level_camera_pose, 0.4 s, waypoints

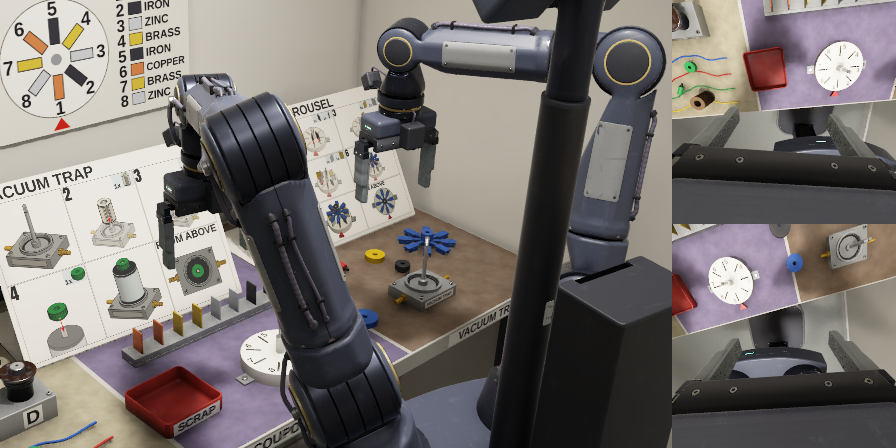R 118 613 1358, 0 100 0, 83 0 55, 110. L -151 656 1207, 0 100 0, 83 0 55, 110. Base. Camera 930, 2 45 89, 100 -5 0
R530653590500600500583500555110 L462664552500600500583500555110 B500500500

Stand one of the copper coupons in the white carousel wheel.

R530653590500600500583500556110 L462664552500600500583500556110 B528448596
